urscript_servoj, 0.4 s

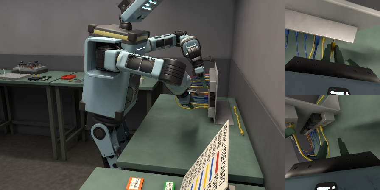R joints 96 23 -113 117 -151 37 -46, 394 68 135, 34 66 -67, 1 -72 -70, 35. L joints 114 41 -108 118 -105 74 -101, 460 173 218, 34 1 -94, 0 -100 -1, 13. Torso joints 503. Base. Camera 459 -1394 577, -23 94 -26, 97 23 -1
servoj([1.6806, 0.4002, -1.9713, 2.0349, -2.6276, 0.6433, -0.8060]) # right
rq_move(175) # right
servoj([1.9958, 0.7228, -1.8820, 2.0562, -1.8393, 1.2877, -1.7572]) # left
rq_move(226) # left
set_torso([0.503])
set_base([0.000, 0.000, 0.0000])

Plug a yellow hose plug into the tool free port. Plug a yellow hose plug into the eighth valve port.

servoj([1.6820, 0.4005, -1.9735, 2.0278, -2.6229, 0.6345, -0.8094]) # right
servoj([1.9922, 0.7103, -1.8809, 2.0226, -1.8803, 1.2728, -1.7622]) # left
rq_move(255) # left
set_base([0.000, 0.000, -0.0003])
